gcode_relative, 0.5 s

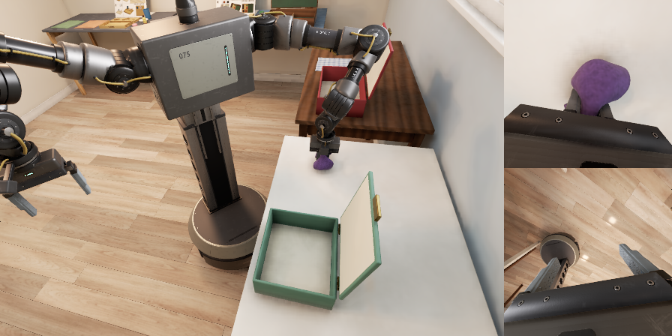R 382 -505 1128, 0 0 -100, 0 -100 0, 110. L 388 328 812, 0 0 -100, 66 76 0, 20. Base. Camera 970 -265 1581, -65 30 -70, 49 87 -8

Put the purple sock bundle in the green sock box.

T2 G91 G1 X18.4 Y-22.3 Z79.0 A-0.7 B-1.0 C-0.2 S14.6
